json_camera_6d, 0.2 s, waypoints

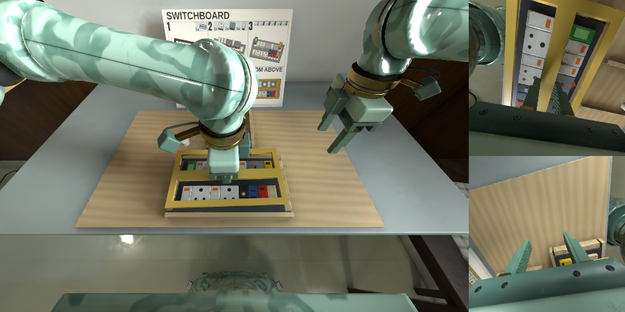R 220 -45 364, 0 58 81, 0 81 -58, 60. L -19 37 354, 0 58 81, -3 -81 58, 24. Base. Head 0 54. Camera 1198, 0 -58 -81
{"right": {"position": [0.220, -0.045, 0.364], "rotation": [1.000, -0.004, -0.002, 0.002, 0.813, -0.582], "gripper": 0.060}, "left": {"position": [-0.019, 0.037, 0.354], "rotation": [-0.999, 0.026, -0.019, -0.032, -0.813, 0.582], "gripper": 0.024}, "base": [0.000, 0.000, 0.000], "head": [0.000, 0.950]}

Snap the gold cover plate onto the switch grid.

{"right": {"position": [0.219, -0.045, 0.365], "rotation": [1.000, -0.011, 0.003, 0.010, 0.812, -0.584], "gripper": 0.060}, "left": {"position": [-0.013, 0.038, 0.354], "rotation": [-1.000, 0.008, -0.002, -0.008, -0.813, 0.582], "gripper": 0.015}, "base": [0.000, 0.000, 0.000], "head": [0.000, 0.950]}
